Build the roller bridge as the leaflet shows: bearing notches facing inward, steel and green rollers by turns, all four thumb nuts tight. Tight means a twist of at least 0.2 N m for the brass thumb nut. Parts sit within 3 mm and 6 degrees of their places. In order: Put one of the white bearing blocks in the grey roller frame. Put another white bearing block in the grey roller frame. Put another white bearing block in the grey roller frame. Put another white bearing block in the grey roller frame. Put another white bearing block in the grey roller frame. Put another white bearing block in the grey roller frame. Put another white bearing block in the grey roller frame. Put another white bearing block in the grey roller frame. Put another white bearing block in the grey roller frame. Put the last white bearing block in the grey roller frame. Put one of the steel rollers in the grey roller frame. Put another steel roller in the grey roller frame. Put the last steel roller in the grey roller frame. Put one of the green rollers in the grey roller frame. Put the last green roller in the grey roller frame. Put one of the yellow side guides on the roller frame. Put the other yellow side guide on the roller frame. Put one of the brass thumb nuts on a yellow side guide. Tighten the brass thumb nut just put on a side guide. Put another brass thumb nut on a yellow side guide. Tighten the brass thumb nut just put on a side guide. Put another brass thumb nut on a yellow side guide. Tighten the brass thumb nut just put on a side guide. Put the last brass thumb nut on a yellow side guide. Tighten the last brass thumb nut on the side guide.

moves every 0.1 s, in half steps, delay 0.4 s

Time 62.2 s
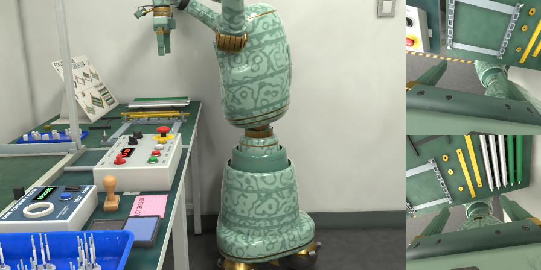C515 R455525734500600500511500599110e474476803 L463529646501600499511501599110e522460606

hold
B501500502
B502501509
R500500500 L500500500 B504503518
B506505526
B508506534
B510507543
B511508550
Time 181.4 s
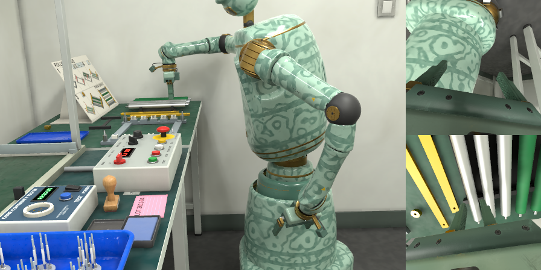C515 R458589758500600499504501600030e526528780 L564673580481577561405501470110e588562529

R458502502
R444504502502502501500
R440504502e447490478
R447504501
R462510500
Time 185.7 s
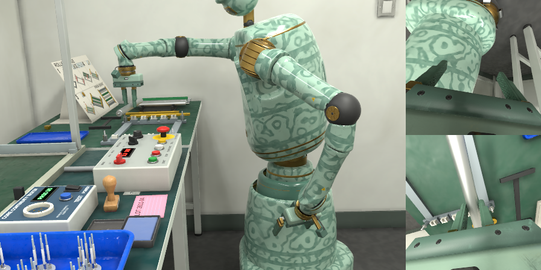C515 R422582676500600500401500512024e474527729 L564673580481577561405501470110e588562529

hold
hold
hold
hold
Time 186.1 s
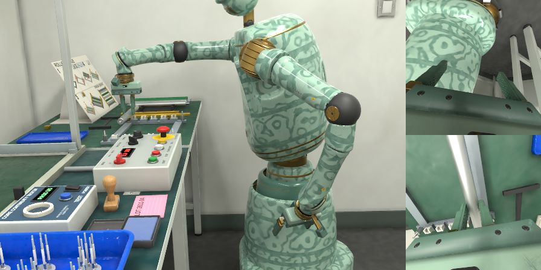C515 R421589673501600500400501507024e472532724 L564673580481577561405501470110e588562529

R502498501
hold
R502496501
R502496501
hold
R501498498
R501498491
R499498480
R499502461
R497504446
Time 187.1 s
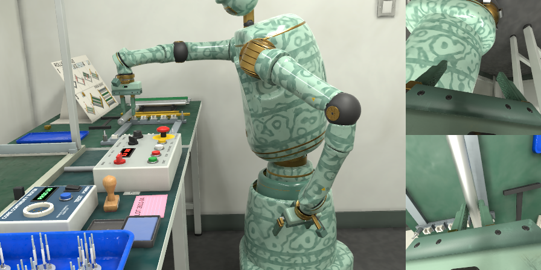C515 R421589673500600500400500507024e472532724 L564673580481577561405501470110e588562529

R496504440
R497506441
R499508454
R500510471
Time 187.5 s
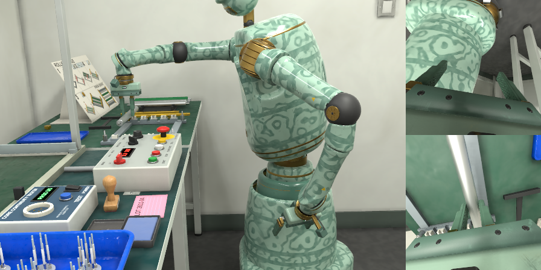C515 R420589669501600500400501507024e471532720 L564673580481577561405501470110e588562529

R500512488499500502500
R499516497
R500516500
R500512500
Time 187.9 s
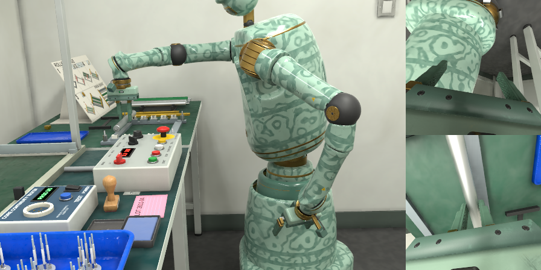C515 R420591656501600500400501507024e470534708 L564673580481577561405501470110e588562529

R502506501
R502502501
hold
hold
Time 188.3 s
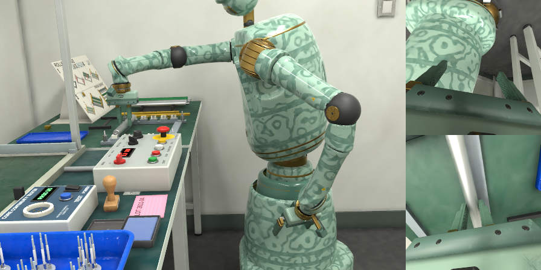C515 R419595655500600500400500507024e470536706 L564673580481577561405501470110e588562529

hold
R502502501500500500515
R502502501500500500506
hold
